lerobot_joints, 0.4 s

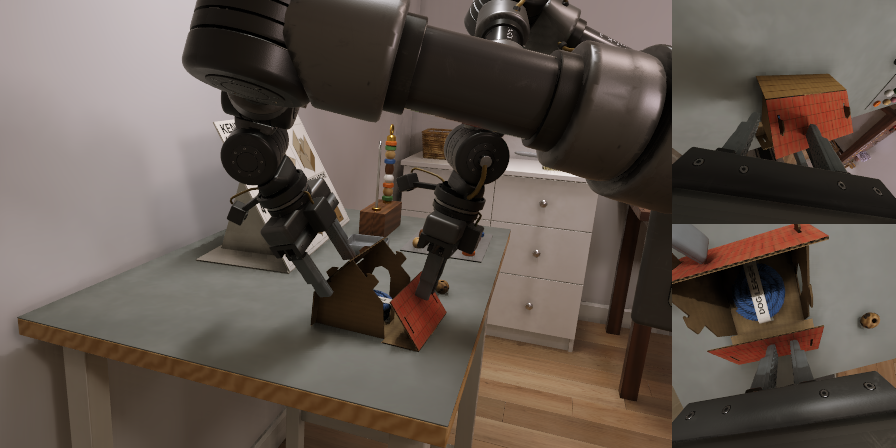R joints 119 -14 -112 114 -59 2 29, 400 57 57, 24 3 -97, 13 -99 0, 19. L joints 106 32 -112 95 -55 41 160, 504 148 86, -30 -47 -83, 8 -88 47, 65. Torso joints 617. Camera 112 774 346, 51 -82 -25, -84 -54 4
{"right_j1.pos": 118.7, "right_j2.pos": -14.5, "right_j3.pos": -112.3, "right_j4.pos": 114.0, "right_j5.pos": -59.2, "right_j6.pos": 2.2, "right_j7.pos": 29.4, "right_grip.pos": 17, "left_j1.pos": 105.5, "left_j2.pos": 32.3, "left_j3.pos": -111.9, "left_j4.pos": 94.6, "left_j5.pos": -55.3, "left_j6.pos": 40.7, "left_j7.pos": 160.5, "left_grip.pos": 59, "t1.pos": 617.2}

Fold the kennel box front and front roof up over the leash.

{"right_j1.pos": 114.8, "right_j2.pos": -13.2, "right_j3.pos": -112.0, "right_j4.pos": 113.3, "right_j5.pos": -57.7, "right_j6.pos": 7.6, "right_j7.pos": 27.8, "right_grip.pos": 17, "left_j1.pos": 105.5, "left_j2.pos": 32.0, "left_j3.pos": -112.1, "left_j4.pos": 94.7, "left_j5.pos": -55.5, "left_j6.pos": 40.3, "left_j7.pos": 160.5, "left_grip.pos": 59, "t1.pos": 616.9}
